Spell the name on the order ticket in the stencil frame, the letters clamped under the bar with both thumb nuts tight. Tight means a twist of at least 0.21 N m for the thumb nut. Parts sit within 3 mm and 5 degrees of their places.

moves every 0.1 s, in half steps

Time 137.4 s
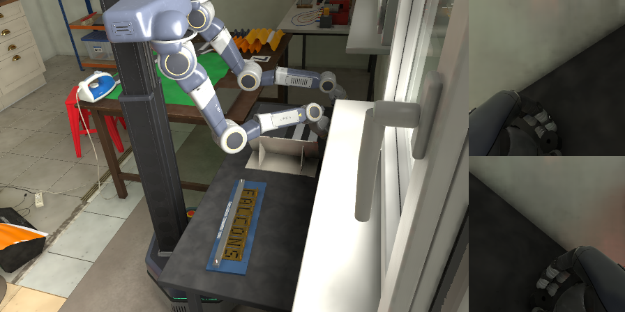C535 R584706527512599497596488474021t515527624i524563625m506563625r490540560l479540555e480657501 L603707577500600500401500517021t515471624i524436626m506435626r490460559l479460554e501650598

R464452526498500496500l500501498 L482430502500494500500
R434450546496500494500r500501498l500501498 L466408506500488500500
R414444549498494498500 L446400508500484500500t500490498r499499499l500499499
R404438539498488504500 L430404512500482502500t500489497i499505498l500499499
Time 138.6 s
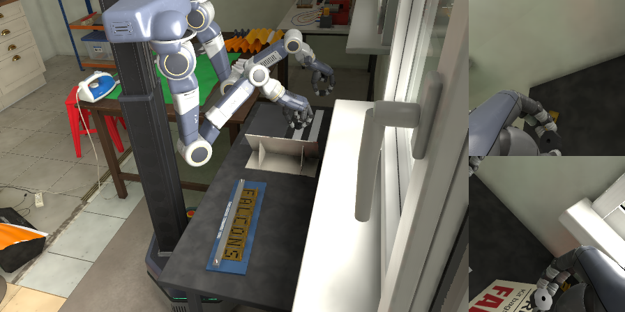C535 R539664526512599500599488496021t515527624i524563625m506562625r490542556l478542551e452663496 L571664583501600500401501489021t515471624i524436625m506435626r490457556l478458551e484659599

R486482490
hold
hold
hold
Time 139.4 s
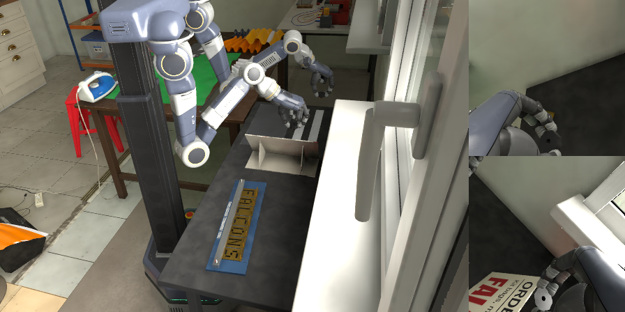C535 R534662521511599499599489494021t515527624i524563625m506562625r490542556l478542551e448663493 L569665579500600500400500490021t515471624i524436625m506435626r490457556l478458551e482659595

B470469481
B464463477
B460459475
L498500500500498500500 B457456473
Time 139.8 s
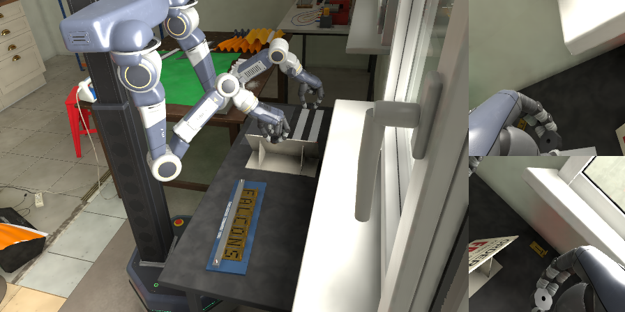C535 R515662499512599499598488487021t515527624i524563625m506562625r490542556l478542551e427663478 L553664554500600500400500497021t515471624i524436625m506435626r490457556l478458551e468659577

B456454472
L498498500 B456454472
B457456473
B460459474
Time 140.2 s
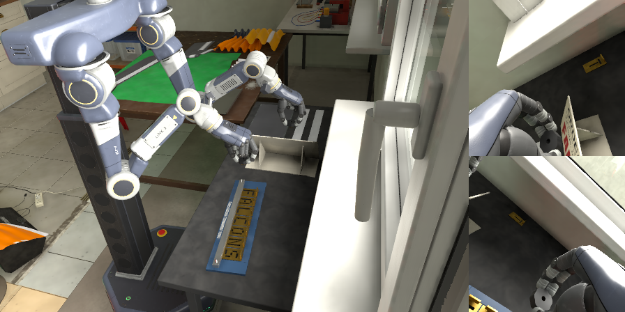C535 R488662474512599498597488479021t515527624i524563625m506562625r490542556l478542551e400663460 L531664526500600500400500505020t515471624i524436625m506435626r490457556l478458551e448659556

B464463477
Rt500511497m500496499r500501500 B470469481
B477476485
B484483490
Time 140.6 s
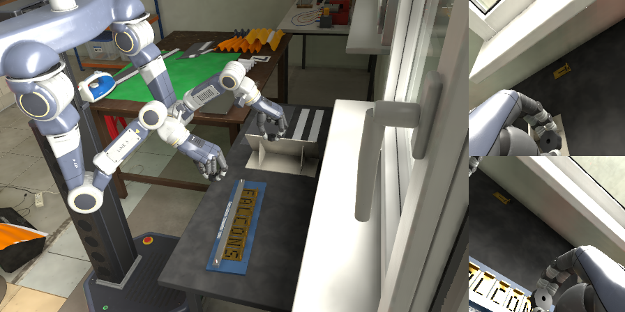C535 R468662458512599497595488473021t515527624i524563625m506563625r490543556l478542551e380663450 L514664507500600501401500511020t515471624i524436625m506435626r490457556l478458551e434659542

B492491495
hold
hold
hold
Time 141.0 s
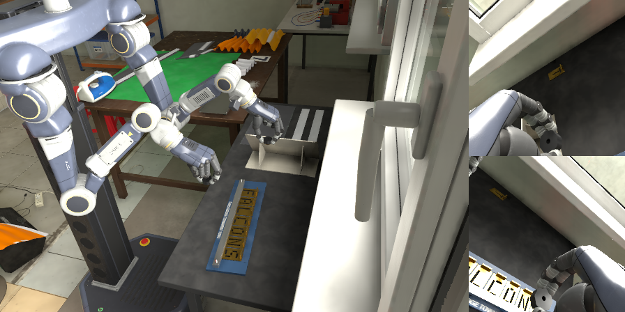C535 R466662456512599497595488472021t514527624i524563625m506563625r490543556l478542551e376663448 L512664504500600500401500512020t515471624i524436625m506435626r490457556l478458551e432659540

hold
hold
hold
hold
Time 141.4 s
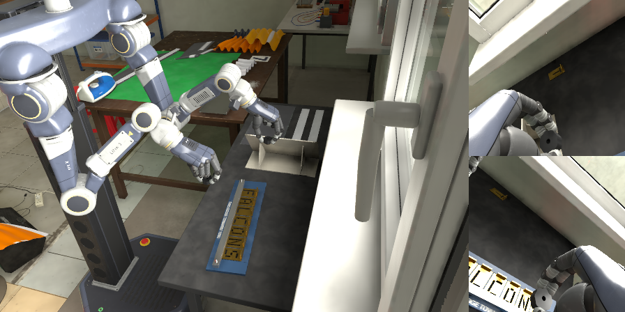C535 R466662456512599497595488472021t514527624i524563625m506563625r490543556l478542551e376663448 L512664504500600500401500512020t515471624i524436625m506435626r490457556l478458551e432659540

hold
hold
L496500500
Rt502511497m500495498 L486512502500494500500
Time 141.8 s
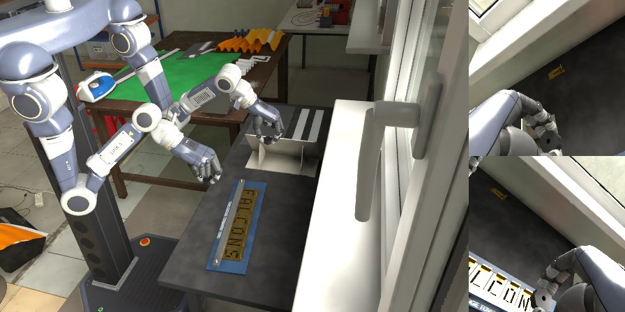C535 R466662456512599497595488472021t514527624i524563625m506563625r490543556l478542551e376663448 L512664504500600500401500512020t515471624i524436625m506435626r490457556l478458551e431659540

L476530502500488500500
L458556502500480500500
L444578502500472500500
L436588506500468498500
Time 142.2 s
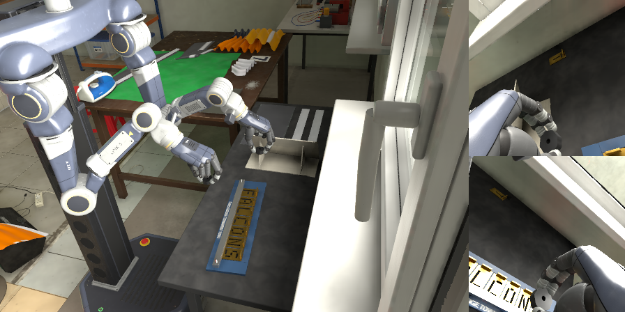C535 R466662456512599497595488472021t515527624i524563625m506563625r490543556l478542551e376663448 L504676505500600500400500497020t515471624i524436625m506435626r490457556l478458551e420662544

L434590508500468498500
L440580506500470500500
L452568506500474500500
L468550502500482500500
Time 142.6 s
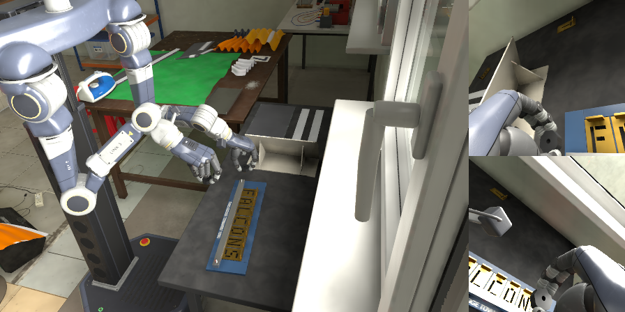C535 R466662456512599497595488472021t515527624i524563625m506563625r490543556l478542551e376663448 L491694507501600500403501474020t515471624i524436625m506435626r490457556l478458551e407664550

L482534500500490500500
L492518500
Lt501491498i499505499m500505499
hold
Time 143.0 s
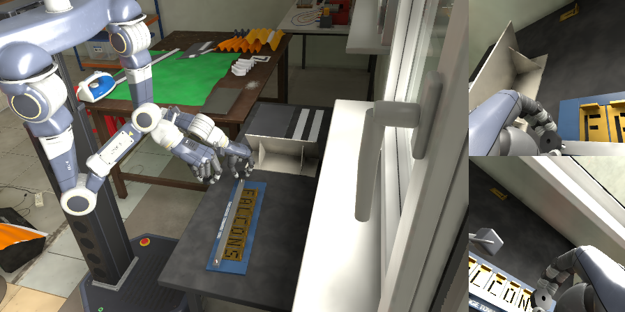C535 R466662456512599497595488472021t515527624i524563625m506563625r490543556l478542551e376663448 L489699507501600500405501470021t515471624i524436626m506435626r490457556l478458551e406664551

hold
L496500498
L492502494
L494504496
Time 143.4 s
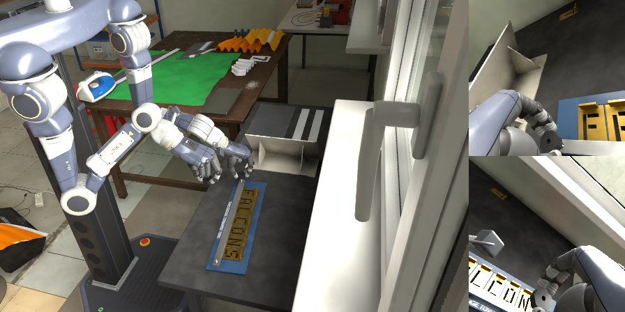C535 R466662456512599497595488472021t515527624i524563625m506563625r490543556l478542551e376663448 L488700506501600500405501470021t515471625i524436626m506435626r490457556l478458551e406664552

L496504498
hold
hold
hold
L500498502
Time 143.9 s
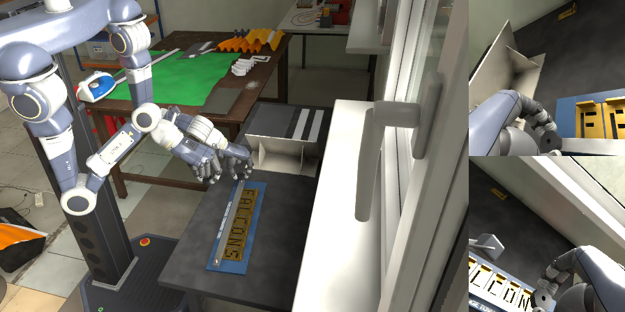C535 R466662456512599497595488472021t515527624i524563625m506563625r490543556l478542551e376663448 L488700506501600500405501470021t515471625i524436626m506435626r490457556l478458551e405664552

L502498502
L502500502
L500502502
L498502502
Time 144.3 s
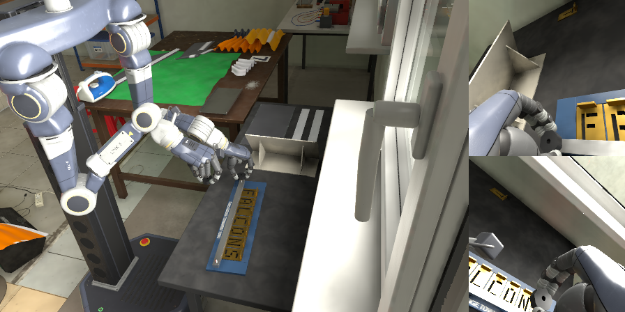C535 R466662456512599497595488472021t515527624i524563625m506563625r490543556l478542551e376663448 L488701506501600500405501470021t515471625i524436626m506435626r490457556l478458551e406664552

L498502500
L498504500
L498504500
hold
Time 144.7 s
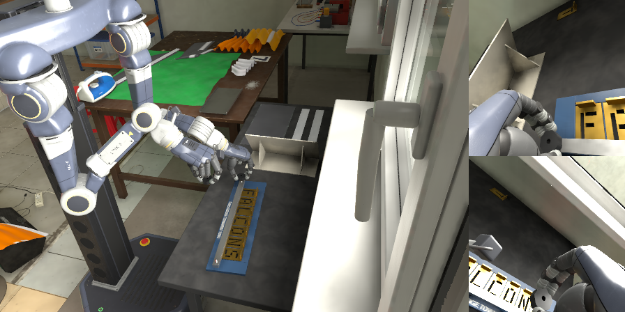C535 R466662456512599497595488472021t515527624i524563625m506563625r490543556l478542551e376663448 L488702506501600500405501470021t515471625i524436626m506435626r490457556l478458551e405664552

L498502500
L498504500
hold
L500500502
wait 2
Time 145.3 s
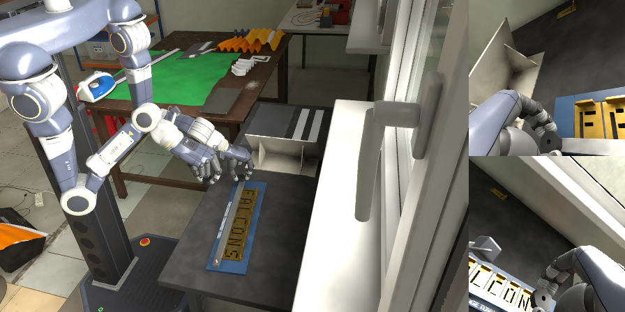C535 R466662456512599497595488472021t515527624i524563625m506563625r490543556l478542551e376663448 L488702506501600500405501470021t515472625i524436626m506435626r490457556l478458551e405663552

L498500502500520500500t500489497
L498500500500542500500t500487497i499506498m500505498
L498500500500562500500
L498500500500578500500
